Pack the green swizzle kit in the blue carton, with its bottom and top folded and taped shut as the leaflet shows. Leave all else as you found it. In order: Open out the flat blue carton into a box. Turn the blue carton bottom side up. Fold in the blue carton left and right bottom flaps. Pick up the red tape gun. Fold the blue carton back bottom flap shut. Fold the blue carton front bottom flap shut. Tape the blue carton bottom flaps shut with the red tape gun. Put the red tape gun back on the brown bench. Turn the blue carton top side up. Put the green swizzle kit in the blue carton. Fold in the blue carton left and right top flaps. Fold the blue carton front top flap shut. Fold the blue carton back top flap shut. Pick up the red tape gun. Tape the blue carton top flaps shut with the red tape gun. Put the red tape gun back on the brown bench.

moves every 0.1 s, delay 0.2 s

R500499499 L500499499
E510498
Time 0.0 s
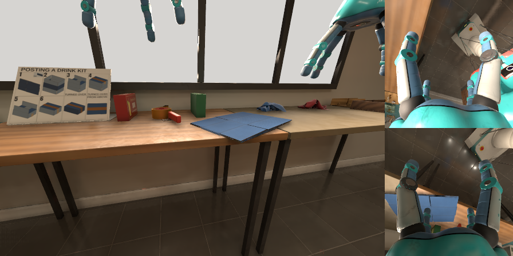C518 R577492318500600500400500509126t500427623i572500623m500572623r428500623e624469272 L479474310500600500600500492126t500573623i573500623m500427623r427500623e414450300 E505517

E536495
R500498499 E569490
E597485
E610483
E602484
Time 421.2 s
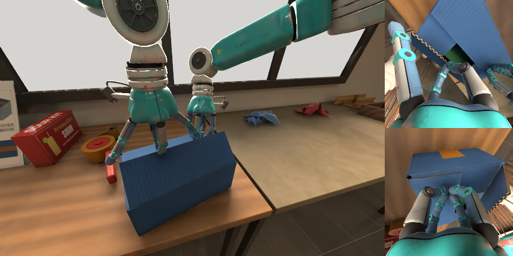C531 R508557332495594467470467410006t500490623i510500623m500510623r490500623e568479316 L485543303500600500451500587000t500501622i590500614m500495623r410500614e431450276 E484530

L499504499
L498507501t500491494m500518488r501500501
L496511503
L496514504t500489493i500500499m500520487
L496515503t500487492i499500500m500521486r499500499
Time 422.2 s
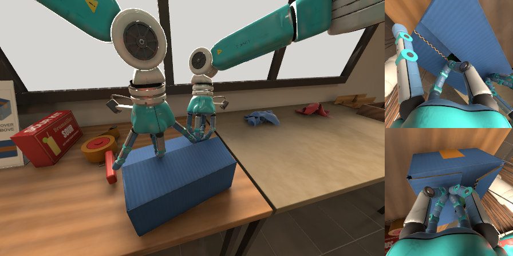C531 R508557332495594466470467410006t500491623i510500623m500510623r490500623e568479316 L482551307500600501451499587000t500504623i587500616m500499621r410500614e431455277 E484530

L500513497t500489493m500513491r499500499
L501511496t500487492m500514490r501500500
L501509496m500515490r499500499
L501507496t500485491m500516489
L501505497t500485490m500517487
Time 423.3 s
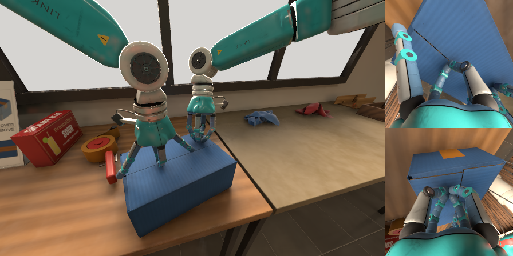C531 R507557332495594467470467410006t500490623i510500623m500510623r490500623e568479316 L482558308500600501451499587000t500505623i587500616m500500621r411500615e432461278 E484530

R501497498 L501493495t500480485m500523480r501500500
R501495498 L501489495t500479484m500524479r503500502
R501493499t500494503 L501487494t500478484i499500500m500524478r504500503
R501491499 L501487494t500477483i499500501m500525477r505500503
R501489500 L501487494t500477482i497500502m500526476
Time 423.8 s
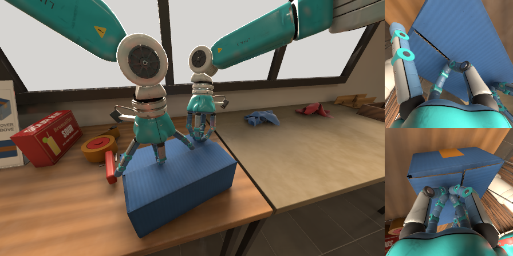C531 R507556332495594467470467410007t500490623i510500623m500510623r490500623e569478316 L482556307500600500451500587000t500504623i589500615m500501620r412500615e432459277 E484530

R500488501t500497501 L502486494t500476481i496500503m500527474
R500487502t500498501 L503486493i498500501m500527473r503500502
R499487503t500499500 L503486492t500475480i499500501m500528472r503500502
R498487503t500501500 L504487491t500479484m500524478
R497487503 L504488491t500482488m500519485r501500500
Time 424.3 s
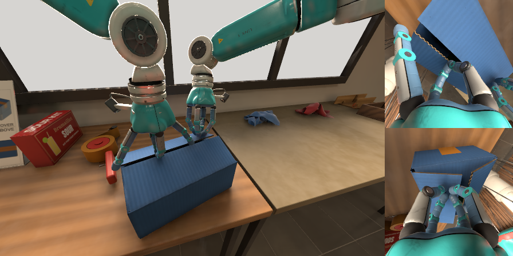C531 R507550332495594467470467410010t500486625i510500623m500510623r490500623e569475316 L483548305500600500451500587000t500504623i585500617m500501620r417500618e431454277 E484530

R497488503t500503499 L504489491t500486492i503500498m500514490r498500499
R498489504t500503498 L503490493t500491495i504500497m500508495r496500498
R498490504 L502490495t500494497i505500496m500503498r494500496
R498490502500499500500 L501485498i504500497r494500496
R499489500501498501500 L500479500t500493496i504500497m500506496
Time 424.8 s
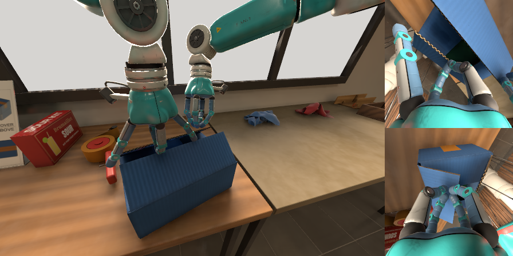C531 R506544335495594467470467410008t500489624i510500623m500510623r490500623e567472316 L485543302500600500451500587000t500504623i587500616m500500621r417500619e431449275 E484530

R500489499501495502500 L498480500500499499500t500492495m500508495
R501489499502492503500 L496483499501497498500t500491495m500510494
R500488499502487504500 L493488499501495497500t500490494m500511493
R500488499502485505500 L491491498501494497500m500512493
R500493499502490503500 L494495498t500489493m500513492r501500500
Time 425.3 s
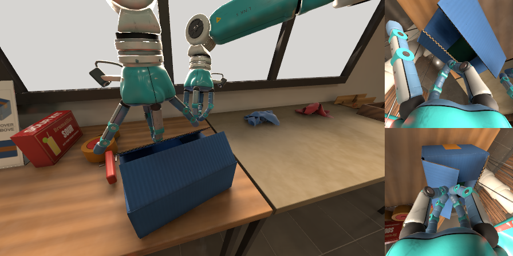C531 R506540335495594468478467408007t500490623i510500623m500510623r490500623e568470316 L484534302501600500449500586000t500504623i591500613m500499621r412500615e428443273 E484530

R500497499501496501500 Lt500488492i499500500m500514490
Lt500487491m500515489r501500501
L500499500t500486491i499500501m500516488
Lt500487492i497500502r501500501
Lt500497498i495500504m500505497r503500502
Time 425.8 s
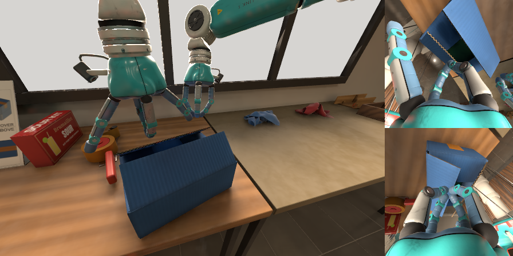C531 R505537336496595469493469405007t500490623i510500623m500510623r490500623e568468316 L482532301504600501445501584000t500504623i590500613m500499621r413500615e424442272 E484530

Lt500522506i490500506m500477508r507500504
Lt500548506i487500507m500450508r511500506
Lt500558501i487500506m500436503r512500506
Lt500546495i491500504m500450497
R501498499 Lt500524494m500469494
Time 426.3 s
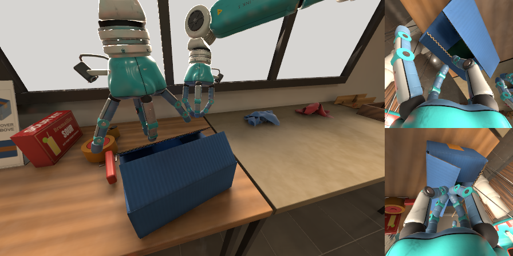C531 R505537336496595469493469405007t500490623i510500623m500510623r490500623e568468316 L482532301504600501445501584030t500525629i581500619m500481628r419500619e424442272 E484530

Lt500512496m500484495
hold
hold
R500496499501493503500t500495500i506500500m500505500r495500500 L495497499501497498500t500495499i494500500m500503499r505500500
R500494499503485505500t500487500i514500500m500514500r486500500 L489495499501493496500t500488500i487500500m500511500r512500500e487492494
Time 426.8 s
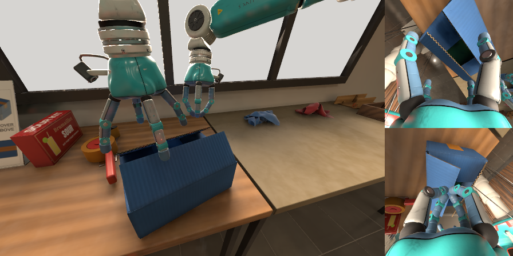C531 R506537335496595469493469405007t500490623i510500623m500510623r490500623e569468316 L482532301504600501445501584126t500572624i573500623m500429624r427500623e424442272 E484530

R500493499503482505500t500479500i522500500m500521500r479500500 L487494498501492496500t500488500i488500500m500511500r512500500
R500493499503481505500t500476500i525500500m500525500r475500500 L488494498501493496500t500490500i491500500m500510500r510500500
R500494499503481505500m500519500r481500500 L488494499502493496500t500495501i489500502m500511502r511500502
R500494499503482505500i511500500 L487494500502492496500t500504500i497500500m500501500r502500500
R500493498503482505500 L487494499501492496500t500502499m500501499r501500499
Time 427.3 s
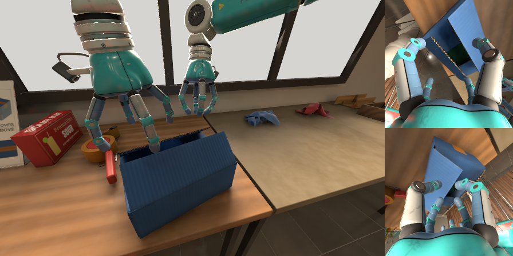C531 R506535336496596472518473406045t500470623i529500623m500528623r472500623e570468316 L477531301509599503437503578106t500560624i560500623m500440624r440500623e418439270 E484530

R500492498503481505500 L488495498501492496500t500499499
R500494499503482504500 L488495499501493496500t500496500i495500500m500504500r504500500
R500495499503482504500 L488494499501493496500t500482500i476500499m500524499r524500499
R500496499503482504500 L487495499501492496500t500498500i502500500m500499500r499500500
R501496499503482504500 L488495499502492496500
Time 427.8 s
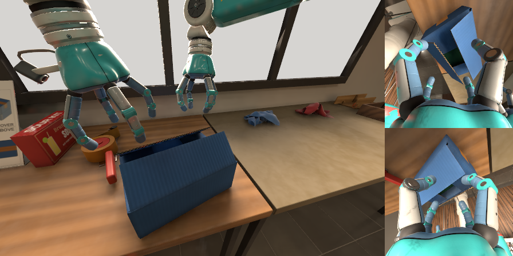C531 R505532335497597476551481416065t500461623i539500623m500540623r461500623e571467316 L470528301516598508427507568101t500558623i555500623m500444623r444500623e410436265 E484530

R501497500502481504500 L488494499502493496500
R500498501502481504500 L488493499501493496500i506500499
R498498501503482504500 L488494499501492496500
R498497501503482503500 L488494498501492496500t500501500
R499497502503481503500 L488494498502493496500
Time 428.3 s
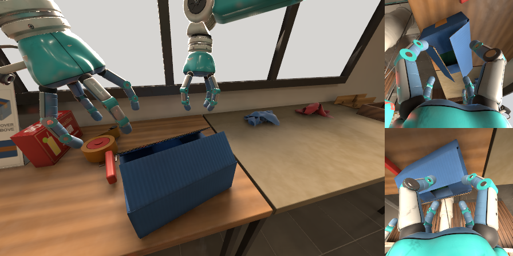C531 R506531336497598479576489436065t500461623i539500623m500540623r460500623e572467316 L464526302522597513419510558097t500556623i556500624m500445624r445500623e401434260 E484530

R499497502503481503500 L488495498502493496500
R499498502502482503500 L488494499501492496500
R499498502502482503500 L488494499501492497500
R498497502503481503500 L488494499501493497500
R498496502503481503500 L488494499501493496500
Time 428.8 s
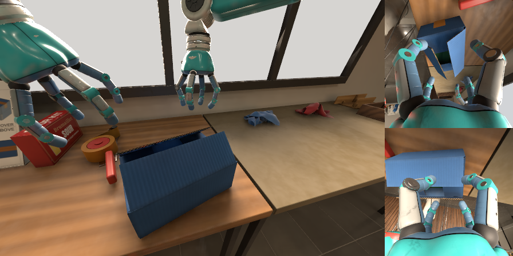C531 R505530338498599483595497469065t500461623i539500623m500540623r460500623e571467316 L457523301527594519412516545100t500557623i557500623m500444623r444500623e394433254 E484530

R498496502503482502500 L488494499502492496500
R499496502503482502500 L488494499502492496500
R499496502502481502500 L488494499501493496500
R499496502502481502500 L488494499501493496500
R498496502503481502500 L488494499501493496500
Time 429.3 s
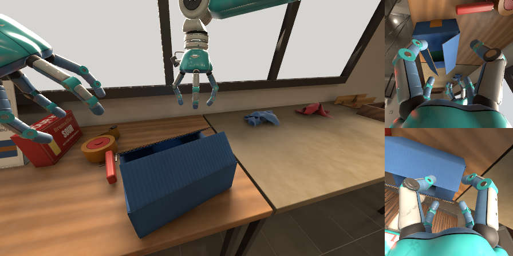C531 R504529339498599488600502503065t500461623i539500623m500540623r460500623e570467316 L451521302531592526408521533100t500557623i557500623m500444623r444500623e389432248 E484530

R499495502503481502500 L488493499502492496500
R499495502502481502500 L488494499502492496500
R499496502502482501500 L488494499501493496500
R498496503503482501500 L488495499501493496500
R498496503503481501500 L487494499501492496500
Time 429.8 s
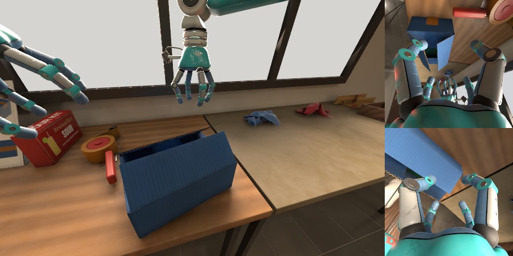C531 R503528341498600491592505538065t500461623i539500623m500540623r460500623e570467316 L444518302533588533406528520100t500557623i557500623m500444623r444500623e383432241 E484530

R499496502502481501500 L488494498502492496500
R499496502502481501500 L488494498502493496500
R499496503502481501500 L489494499501493496500
R499496503503481500500 L488494499501492496500
R499496502503481500500 L488494499501492496500
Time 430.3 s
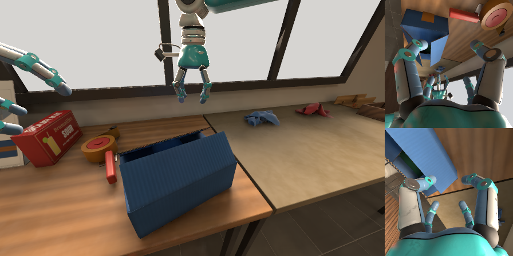C531 R502527343499600495576504565065t500461623i539500623m500540623r460500623e568467316 L438517302535585539407534509100t500557623i557500623m500444623r444500623e378432234 E484530

R498496501502482500500 L488494499501493496500
R498496502502484500500 L493495500501496498500
R499496502502486500500 L498497500
R499496503501490500500
R499496503500493500500
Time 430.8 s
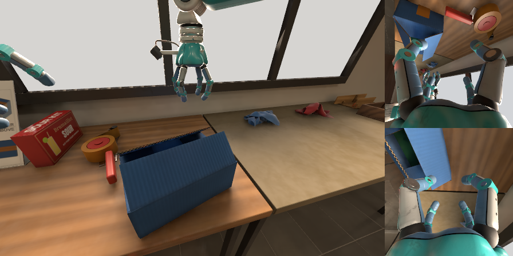C531 R501526345500600499546501589065t500461623i539500623m500540623r460500623e567466316 L431514302536582545409541497100t500557623i557500623m500444623r444500623e374433229 E484530

R499496501
hold
L500498499
hold
hold
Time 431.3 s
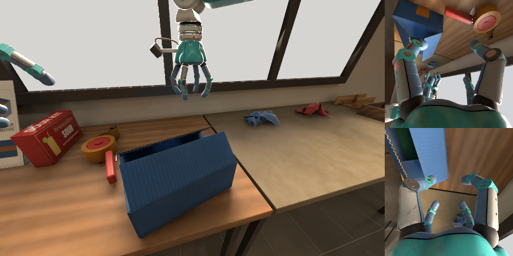C531 R501525346500600500536500593065t500461623i539500623m500540623r460500623e566466316 L431514302535582545409541497100t500557623i557500623m500444623r444500623e374433229 E484530

B500500503
B499500510
B498500518
B498500526
R499498498 B497501532
L500499499 B496502539
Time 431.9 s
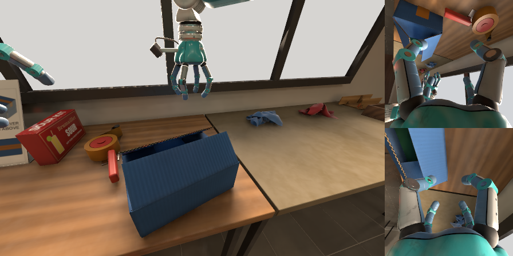C531 R501525346500600500536500593065t500461623i539500623m500540623r460500623e566466316 L431514302535582545409541497100t500557623i557500623m500444623r444500623e374433227 E484530

B496504545
B496505551
R499499500 L499499499 B495507557
B494508564
R500498499501499500500 B494510570
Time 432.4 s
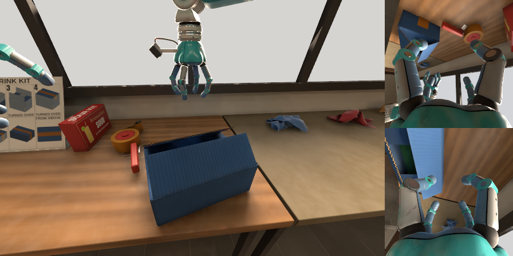C531 R500525346500600500536500593065t500461623i539500623m500540623r460500623e564466317 L431514302535582545409541497100t500557623i557500623m500444623r444500623e374433226 E484530

R500498499 L500498499 B494512576
R499498500500500500500 B495514582
B495516588
R499498499 L499498499500499500500 B495518590
B495521595
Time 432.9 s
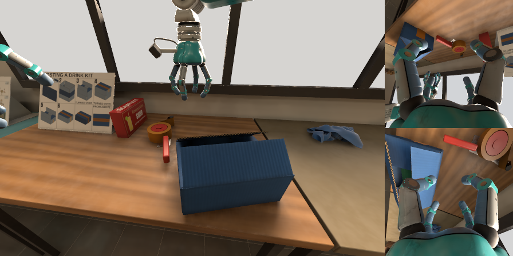C531 R500525346500600501535500594065t500461623i539500623m500540623r460500623e563466318 L431514302535582545409541497100t500557623i557500623m500444623r444500623e374433224 E484530

B496523598
B496526597
B496529594
B496531591
B495534589
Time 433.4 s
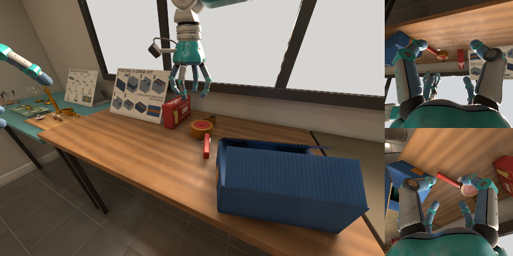C531 R500525346500600500535500593065t500461623i539500623m500540623r460500623e566466316 L431514302535582545409541496100t500557623i557500623m500444623r444500623e374433228 E484530

L499499500 B495537585
B495539587
B495542582
B496546566
B495548565
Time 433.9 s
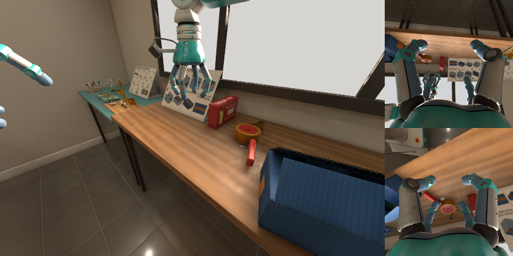C531 R500525346500600500536500593065t500461623i539500623m500540623r460500623e565466316 L431514302535582545409541496100t500557623i557500623m500444623r444500623e374433228 E484530

B495551561
B495554550
B494555557
B495557551
B495560538
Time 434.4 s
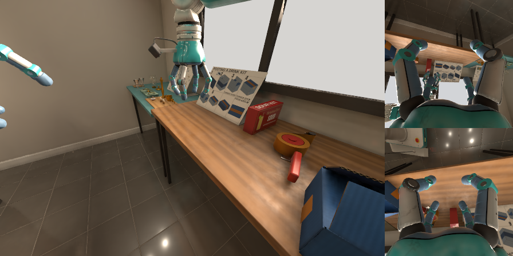C531 R500525346500600500536500593065t500461623i539500623m500540623r460500623e566466316 L431514302535582545409541497100t500557623i557500623m500444623r444500623e374433228 E484530

R501499500 B495561531
L502498500500501500500 B495563524
B494564521
B494565516
B495566515
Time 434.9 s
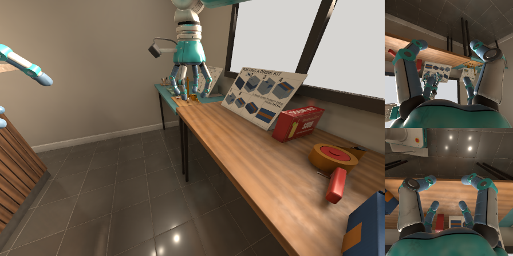C531 R500525346500600500536500593065t500461623i539500623m500540623r460500623e566466316 L431514302535582545409541497100t500557623i557500623m500444623r444500623e374433228 E484530

B497566510
B506568491
R502499501 L501499502 B519568480
R503500502 B531567479
B541566478
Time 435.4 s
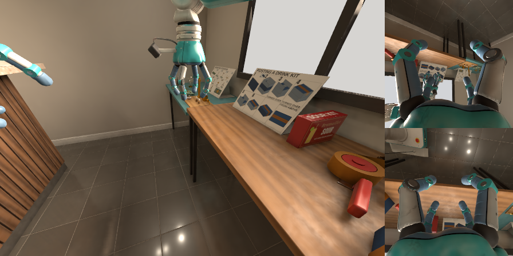C531 R500525346500600500535500593065t500461623i539500623m500540623r460500623e565466318 L431514302536582545409541497100t500557623i557500623m500444623r444500623e374434229 E484530

B549566478
L500499500 B556564478
B559563477
B559562477
B555561477
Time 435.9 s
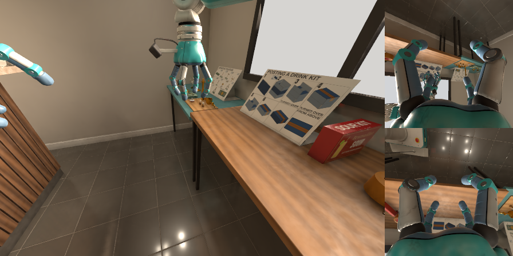C531 R500525346500600500536500593065t500461623i539500623m500540623r460500623e566466316 L431514302535582545409541497100t500557623i557500623m500444623r444500623e374433228 E484530

B549561477
B539560476
B527560476
R501497497 B514560476
B504560474
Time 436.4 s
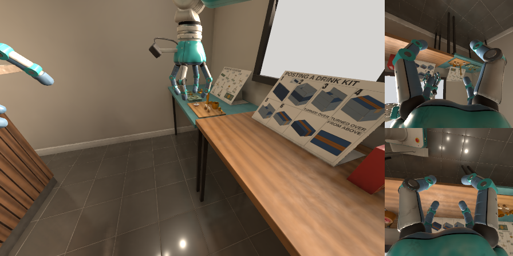C531 R500525346500600500536500593065t500461623i539500623m500540623r460500623e566466317 L431514302536582545409541497100t500557623i557500623m500444623r444500623e374433229 E484530

B499560468
B497558471
B496556489
R497499498500500500500 B497555485
R498497497 B498555466
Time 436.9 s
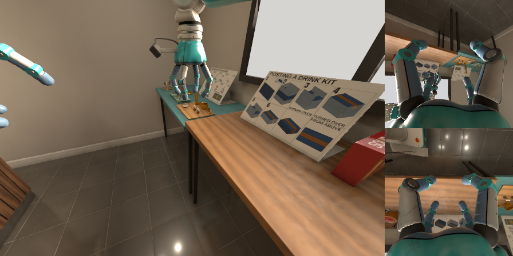C531 R500525346500600500536500593065t500461623i539500623m500540623r460500623e566466316 L431514302535582545409541497100t500557623i557500623m500444623r444500623e374433228 E484530

R503498499 B499555446
L504498501 B498554436
B496552435
R500498499 B496549441
B496544452
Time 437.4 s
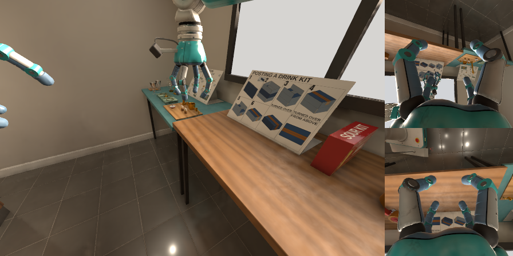C531 R500525346500600500536500593065t500461623i539500623m500540623r460500623e569466314 L431514302535582545409541497100t500557623i557500623m500444623r444500623e374433233 E484530

B498542438
L501499500 B499541423
R503499501 B499539417
B499536416
L500498499 B499532423
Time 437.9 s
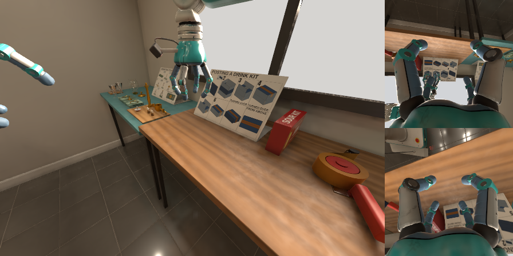C531 R500525346500600500536500593065t500461623i539500623m500540623r460500623e566466316 L431514302535582545409541497100t500557623i557500623m500444623r444500623e374433229 E484530

B500528421
B502525417
R501499501 L501499501 B502523412
B503520410
L502498499 B503516418
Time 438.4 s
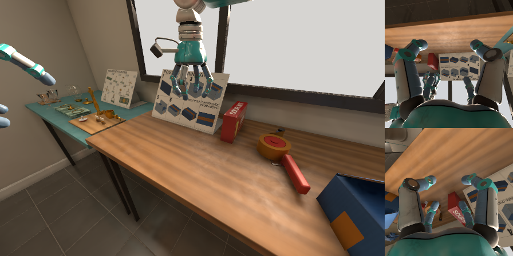C531 R501525346500600500536500593065t500461623i539500623m500540623r460500623e570466315 L431514302535582545409541497100t500557623i557500623m500444623r444500623e375433233 E484530

B504513421
B505510423
B505508425
B505506429
B505503437
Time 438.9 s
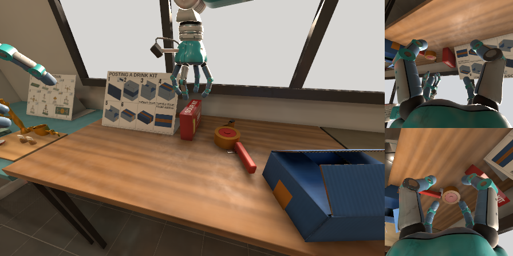C531 R501525346500600500536500593065t500461623i539500623m500540623r460500623e567466316 L432514302535582545409541497100t500557623i557500623m500444623r444500623e375433229 E484530

B506501444
B506499449
B505497453
B504496460
B503494470
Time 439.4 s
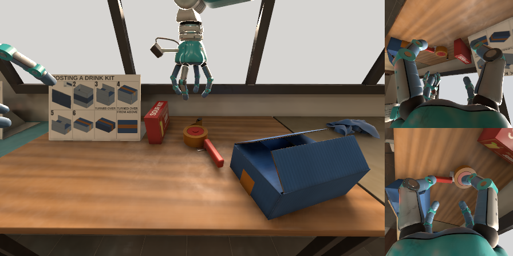C531 R501525346500600500536500593065t500461623i539500623m500540623r460500623e567466316 L432514302535582545409541497100t500557623i557500623m500444623r444500623e374433229 E484530

L499498499e502497500 B503493479
R499498499e497496500 L499498498 B502492486
R499498499 B501491493
hold
hold
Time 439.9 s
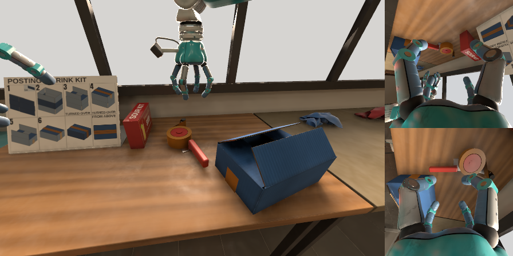C531 R501525346500600500536500593065t500461623i539500623m500540623r460500623e567465316 L432514302535582545409541497100t500557623i557500623m500444623r444500623e375432228 E484530

L500499499
hold
hold
hold
R502512498 B500500500
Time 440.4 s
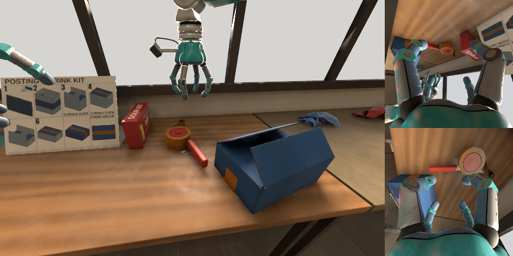C531 R500525346500600500536500593065t500461623i539500623m500540623r460500623e566465316 L431514302535582545409541497100t500557623i557500623m500444623r444500623e375432229 E484530

R503525498
R504531500
R504530499
R504530498
R504531499500499500500
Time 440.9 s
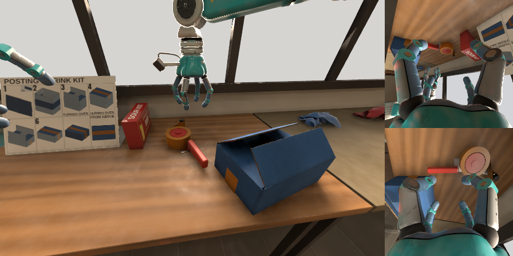C531 R501534346500600500536500593065t500461623i539500623m500540623r460500623e567469316 L431514302535582545409541497100t500557623i557500623m500444623r444500623e375432228 E484530

R504532499
R503530498
R503529498
R503530497
R502530497
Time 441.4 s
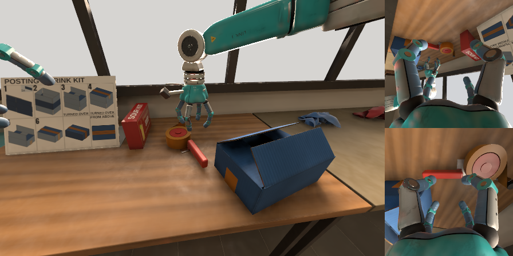C531 R503550346500600500535500594065t500461623i539500623m500540623r460500623e567479316 L431514302535582545409541497100t500557623i557500623m500444623r444500623e375432229 E484530

R502527498
R502516499
R501504499
hold
hold
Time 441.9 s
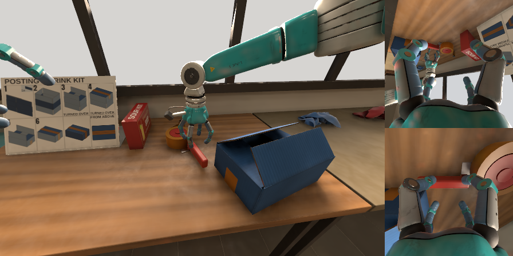C531 R504566345500600500535500594065t500461623i539500623m500540623r460500623e565487314 L431514302535582545409541497100t500557623i557500623m500444623r444500623e375432229 E484530

hold
hold
hold
R500497500
hold
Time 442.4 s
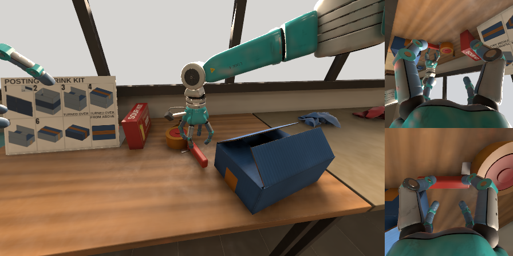C531 R504566345500600500535500594065t500461623i539500623m500540623r460500623e565487314 L431514302535582545409541497100t500557623i557500623m500444623r444500623e375432229 E484530

hold
hold
R501503499
R501509498
R501513498
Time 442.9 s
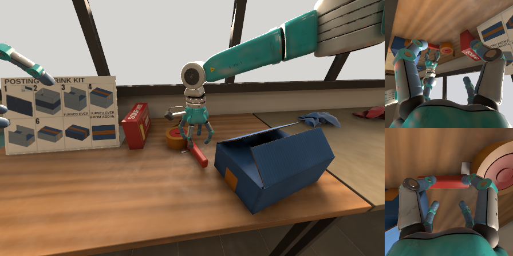C531 R504566345500600500535500594065t500461623i539500623m500540623r460500623e565487314 L431514302535582545409541497100t500557623i557500623m500444623r444500623e375432229 E484530

R500514499
R500516499
R501516499
R501514499
R501510499
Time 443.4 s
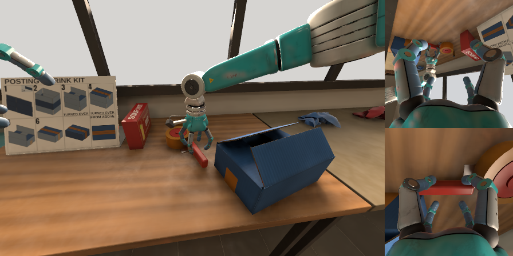C531 R505574345500600500535500594065t500461623i539500623m500540623r460500623e563492313 L431514302535582545409541497100t500557623i557500623m500444623r444500623e375432229 E484530

R501505499
hold
hold
hold
R499498499t500505500i495500500m500495500r505500500
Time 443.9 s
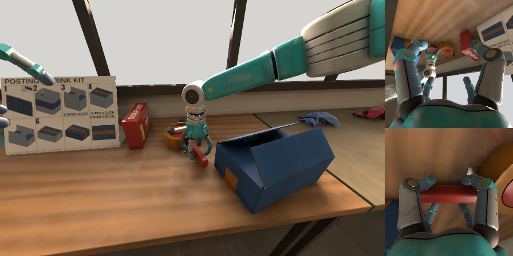C531 R505579345500600500535500594065t500461623i539500623m500540623r460500623e562495312 L431514302535582545409541497100t500557623i557500623m500444623r444500623e375432229 E484530

R498498500
R498498500t500505500i495500500m500495500r505500500
Rt500505500i495500500m500495500r505500500
R500498499t500505500i495500500m500495500r505500500
Rt500505500i495500500m500494500r505500500
Rt500505500i495500500m500494500r505500500
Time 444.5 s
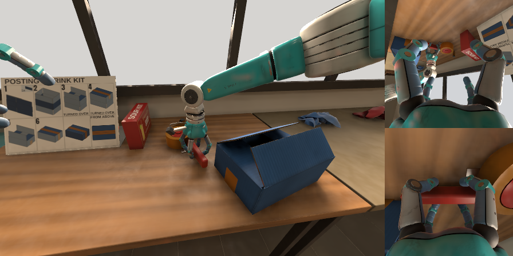C531 R504579345500600500535500594054t500467623i534500623m500534623r466500623e561495312 L431514302535582545409541497100t500557623i557500623m500444623r444500623e375432229 E484530

Rt500505500i495500500m500494500r505500500
Rt500505500i495500500m500494500r505500500
Rt500505500i495500500m500494500r505500500
Rt500505500i495500500m500494500r505500500
Rt500501500i495500500m500494500r505500500
